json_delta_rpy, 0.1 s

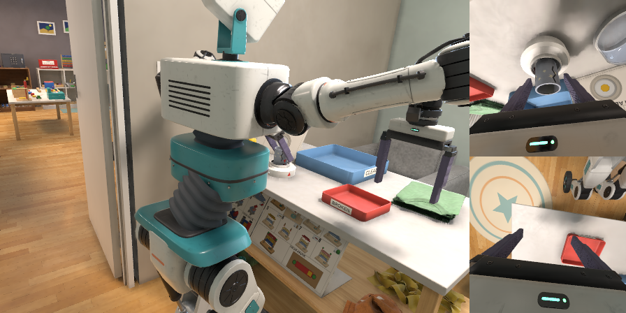R 300 -420 163, 0 0 -100, 14 99 0, 128. L 483 85 77, 54 -19 -82, 34 94 0, 84. Base. Camera -518 -610 460, 68 66 -32, 71 -70 5

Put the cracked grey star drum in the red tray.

{"left": {"position": {"x": 0.3, "y": -0.1, "z": 0.1}, "grip": 0.37}}
